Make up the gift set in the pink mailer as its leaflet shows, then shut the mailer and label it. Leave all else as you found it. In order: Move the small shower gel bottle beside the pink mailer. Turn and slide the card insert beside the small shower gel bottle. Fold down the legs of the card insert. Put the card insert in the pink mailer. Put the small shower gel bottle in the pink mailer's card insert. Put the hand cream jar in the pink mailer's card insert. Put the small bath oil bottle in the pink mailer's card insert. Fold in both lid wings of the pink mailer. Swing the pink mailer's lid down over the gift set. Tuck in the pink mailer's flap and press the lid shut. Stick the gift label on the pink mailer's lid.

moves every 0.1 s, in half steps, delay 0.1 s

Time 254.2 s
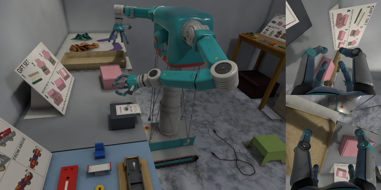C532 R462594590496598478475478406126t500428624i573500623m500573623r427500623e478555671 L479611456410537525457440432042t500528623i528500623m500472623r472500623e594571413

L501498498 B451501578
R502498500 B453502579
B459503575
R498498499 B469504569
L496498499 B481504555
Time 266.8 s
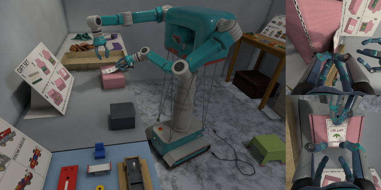C532 R439604538517598493454502411043t500472623i528500623m500529623r472500623e472556601 L461621542410544501473446420001t500507623i507500622m500492623r494500623e558601487

L503496503502504501500i492501496m502511494
L502498501502502501500i492501495m502511493
L502498501502502501500i492501495m502511493
L502496501502504501500i492501496m502511494
L502496501502504500500i492501496m502511494
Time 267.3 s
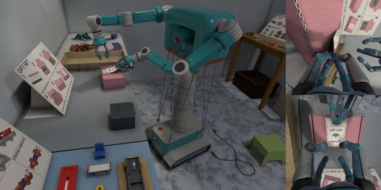C532 R439604538517598493454502411043t500472623i528500623m500529623r472500623e472556601 L461621542410543504472448420001t500507623i507500622m500492623r494500623e559602486

L502498501502502500500i492501496m502511494
Li492501496m502511494
Li492501496m502511494
Li492501496m502511494
Li492501496m502511494
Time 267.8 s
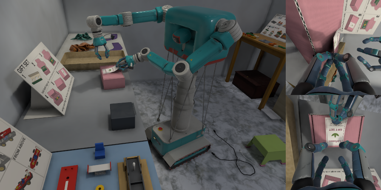C532 R439604538517598493454502411043t500472623i528500623m500529623r472500623e472556601 L461621542410543506470449419001t500507623i507500622m500492623r494500623e559602486

R506508499501500506500 Li492501496m502511494
R513526493503502514500 Li492501495m502511494
R518544489505502521500 Li492501495m502511494
R521554486506502525500 Li492501496m502511494
R520552489506500523500 Li492501496m502511494
